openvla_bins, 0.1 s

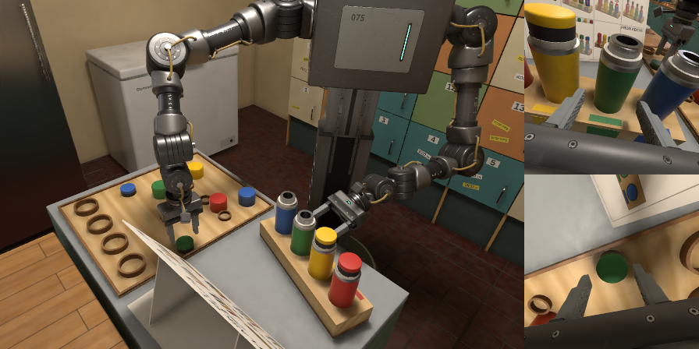R -224 171 1017, -3 82 57, -82 31 -48, 61. L 157 149 981, -84 52 -15, -46 -52 72, 75. Base. Camera 1550, 3 -82 -57

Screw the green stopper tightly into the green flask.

128 132 131 128 128 128 141 121 132 127 128 128 128 175 128 128 128
